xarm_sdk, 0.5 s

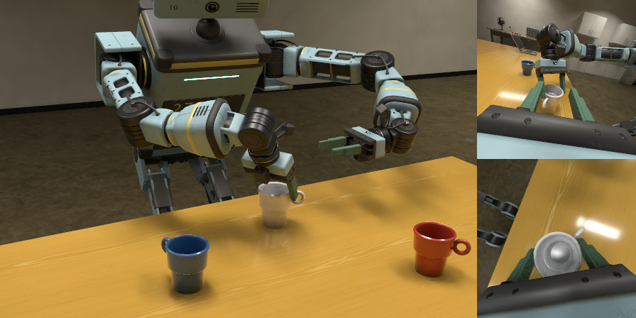R 594 5 85, -28 41 -87, 83 56 0, 81. L 606 138 178, -2 -100 -5, -100 2 -1, 50. Camera 1703 -601 621, -86 39 -34, 41 91 2
right.set_servo_cartesian([594.0, 4.9, 84.7, 179.9, -30.1, 124.4])
right.set_gripper_position(623)
left.set_servo_cartesian([606.3, 138.2, 178.1, -172.3, -87.1, -99.0])
left.set_gripper_position(387)

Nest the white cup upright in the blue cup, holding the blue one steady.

right.set_servo_cartesian([594.2, 5.1, 87.1, 179.8, -30.1, 126.1])
right.set_gripper_position(541)
left.set_servo_cartesian([607.6, 138.8, 177.0, -173.7, -87.1, -97.6])
